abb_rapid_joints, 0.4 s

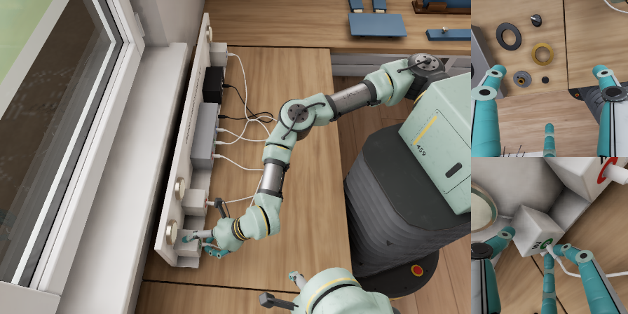R joints 87 2 -103 61 75 -83 -69, 727 -26 775, 64 -18 -75, -72 19 -67, 48, tips 0 -68 147, 9 10 147, -12 6 148. L joints 117 34 -103 74 -112 122 -93, 560 244 991, 0 0 -100, 0 -100 0, 142, tips 0 82 147, 71 -41 147, -71 -41 147. Torso joints 212. Base. Camera 684 253 1690, -11 -50 -86, -96 29 -4
T_ROB_R: MoveAbsJ [87.3,2.4,-102.9,61.2,74.6,-82.9,-69.4], vmax, fine, tool0;
T_ROB_R: g_MoveTo 47.8;
T_ROB_R: Set_thumb [0.0,-68.3,147.0];
T_ROB_R: Set_index [8.8,10.3,147.3];
T_ROB_R: Set_middle [-12.5,6.3,147.6];
T_ROB_L: MoveAbsJ [117.1,33.7,-102.7,74.3,-111.5,122.3,-92.5], vmax, fine, tool0;
T_ROB_L: g_MoveTo 142.1;
T_ROB_L: Set_thumb [0.0,82.0,146.6];
T_ROB_L: Set_index [71.1,-41.0,146.5];
T_ROB_L: Set_middle [-71.1,-41.1,146.5];
Set_torso [211.8];
Set_base [0.0,0.0,0.0];

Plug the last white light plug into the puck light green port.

T_ROB_R: MoveAbsJ [86.9,2.0,-102.8,58.9,74.0,-81.6,-71.3], vmax, fine, tool0;
T_ROB_R: g_MoveTo 32.1;
T_ROB_R: Set_index [-0.5,4.6,142.4];
T_ROB_R: Set_middle [-2.1,3.9,143.3];
T_ROB_L: MoveAbsJ [117.1,33.6,-102.7,74.0,-111.5,122.3,-92.7], vmax, fine, tool0;
Set_base [0.1,0.1,0.0];
